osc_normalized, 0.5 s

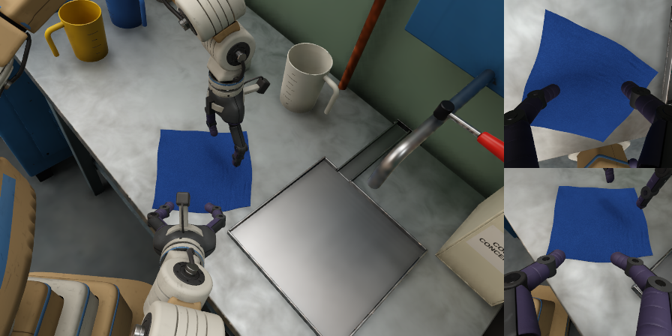R 346 203 868, -7 79 -61, 100 8 0, 53, tips 0 -35 146, 0 35 146. L 394 357 861, 4 -9 -99, 57 -81 10, 72, tips 0 48 146, 0 -41 147. Camera 402 -98 1490, 7 54 -84, 99 5 12

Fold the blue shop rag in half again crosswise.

[0.048, 0.046, -0.011, 0.000, 0.000, 0.000, 0.16, 0.000, 0.000, 0.000, 0.000, 0.000, 0.000, -0.121, 0.160, 0.031, -0.161, 0.131, 0.566, 0.30, 0.000, -0.067, -0.006, 0.000, 0.103, -0.019]
